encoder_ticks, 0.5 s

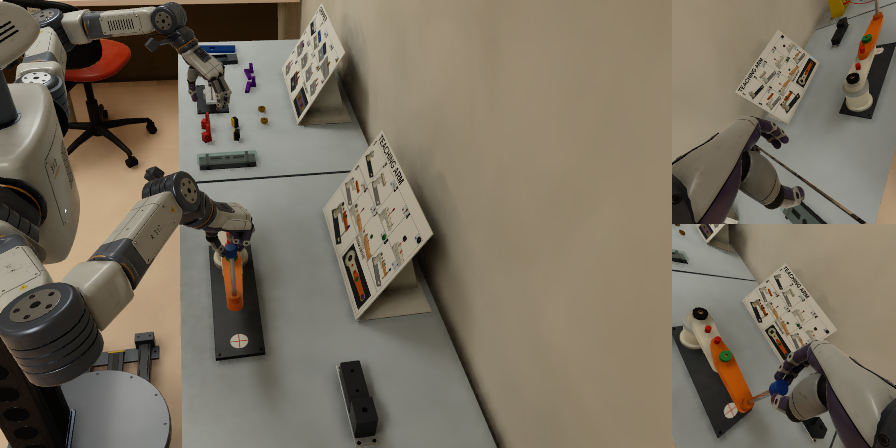R joints 124 63 -114 135 77 -55 49, 441 -158 302, 3 3 -100, 86 50 4, 16, tips 15 31 124, 24 61 125, 6 62 125, -11 43 56, -22 42 51. L joints 88 98 -76 116 107 -66 -18, 421 410 305, 0 0 -100, -82 58 0, 65, tips 15 -7 125, 24 -87 126, 7 -87 126, -10 -41 66, -22 -39 60. Torso joints 730. Base. Camera 430 -1038 1119, 18 73 -65, 98 -20 6
3462,2761,746,3585,2926,1427,2603,16,15,31,124,24,61,125,6,62,125,-11,43,56,-22,42,51,3052,3164,1188,3370,3262,1300,1847,65,15,-7,125,24,-87,126,7,-87,126,-10,-41,66,-22,-39,60,730,0,0,2048

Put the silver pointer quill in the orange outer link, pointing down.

3370,2763,685,3597,2760,1492,2674,1,15,42,121,23,57,124,6,55,122,-11,43,56,-21,41,51,3052,3164,1187,3371,3262,1300,1847,65,15,-7,125,24,-87,126,7,-87,125,-10,-41,65,-21,-39,59,730,0,0,2048
